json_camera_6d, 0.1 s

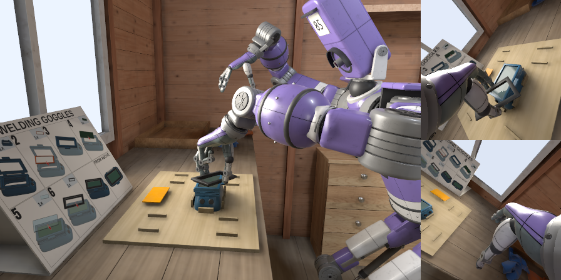R 103 -189 1087, 0 97 23, -100 -1 7, 96, tips 15 -12 123, 21 106 124, 4 106 125, -13 107 122. L 9 89 759, -8 98 20, 75 19 -63, 54, tips 15 -9 124, 24 -78 125, 7 -78 125, -10 -42 56. Camera 365, 0 -97 -23
{"right": {"position": [0.103, -0.189, 1.087], "rotation": [-0.072, 0.226, -0.972, -0.997, -0.015, 0.071], "gripper": 0.096, "thumb": [0.015, -0.012, 0.123], "index": [0.021, 0.106, 0.124], "middle": [0.004, 0.106, 0.125], "ring": [-0.013, 0.107, 0.122]}, "left": {"position": [0.009, 0.089, 0.759], "rotation": [0.654, -0.099, 0.750, 0.752, 0.188, -0.631], "gripper": 0.054, "thumb": [0.015, -0.009, 0.124], "index": [0.024, -0.078, 0.125], "middle": [0.007, -0.078, 0.125], "ring": [-0.010, -0.042, 0.056]}}

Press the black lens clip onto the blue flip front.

{"right": {"position": [0.103, -0.189, 1.087], "rotation": [-0.072, 0.225, -0.972, -0.997, -0.014, 0.071], "gripper": 0.096, "thumb": [0.015, -0.012, 0.123], "index": [0.021, 0.106, 0.124], "middle": [0.004, 0.106, 0.125], "ring": [-0.013, 0.107, 0.122]}, "left": {"position": [0.004, 0.085, 0.773], "rotation": [0.516, -0.121, 0.848, 0.853, 0.169, -0.494], "gripper": 0.039, "thumb": [0.016, -0.031, 0.122], "index": [0.023, -0.066, 0.124], "middle": [0.006, -0.068, 0.123], "ring": [-0.010, -0.042, 0.057]}}
